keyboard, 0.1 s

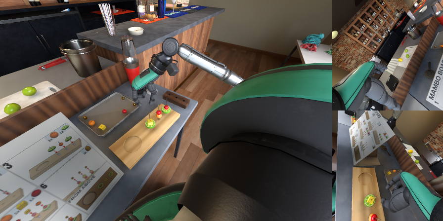R -73 333 343, 4 100 -6, -98 2 -20, 15, tips 15 26 124, 15 69 126, 6 43 74, -10 41 66, -22 40 59. L -514 54 -146, -31 93 18, 41 31 -86, 96, tips 15 12 123, 21 -106 124, 4 -106 125, -13 -107 122, -28 -104 102. Base. Head -43 46. Camera 508, 2 74 67, 100 -3 0

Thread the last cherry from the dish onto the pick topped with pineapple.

R> a16 f8 w11 x1 little 0 -1 1
